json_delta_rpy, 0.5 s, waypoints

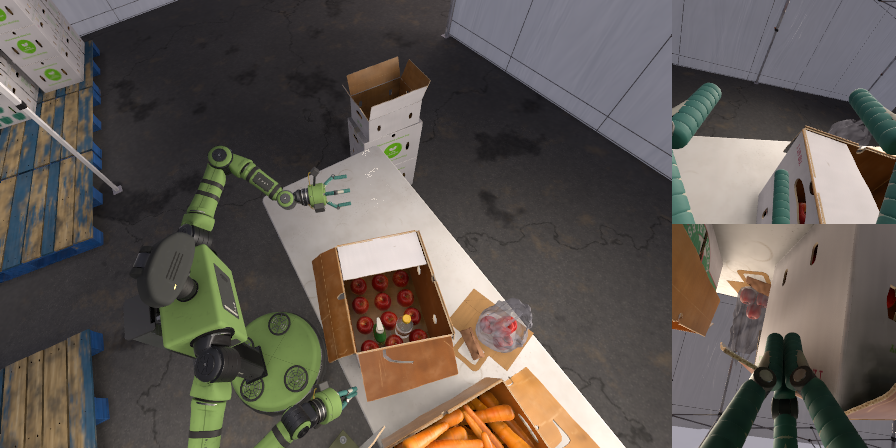R 380 -395 295, 73 9 -68, -57 63 -53, 2. L 631 187 505, 97 -25 0, -15 -59 79, 102. Camera 410 -477 1455, 11 50 -86, 92 -37 -10

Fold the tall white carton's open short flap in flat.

{"right": {"position": {"x": 55.3, "y": 9.0, "z": -45.1}, "rotation": {"roll": -0.1, "pitch": -5.2, "yaw": 1.3}, "grip": 0.01}, "left": {"position": {"x": 0.0, "y": -0.1, "z": -0.2}}}
